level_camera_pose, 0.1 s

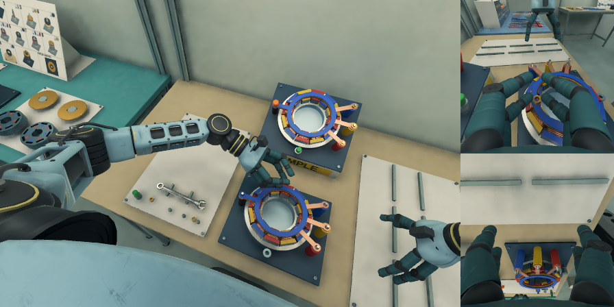R 380 543 97, -24 97 10, -38 0 -92, 112, tips 19 -66 132, 19 66 131, -19 66 131, -19 -66 131. L 142 517 262, 81 34 -48, -51 0 -86, 11, tips 18 13 131, 19 -14 131, -19 -14 131, -19 14 131. Base. Camera 1530, 0 83 55, 100 0 0
R595636274476597510462500408112t500500500i500500500m500500500r500500500 L536629316581534452449500414011t500500500i500500500m500500500r500500500 B500500500

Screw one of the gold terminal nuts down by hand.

Rr500499500 L546629311580534451448500415011m500500499
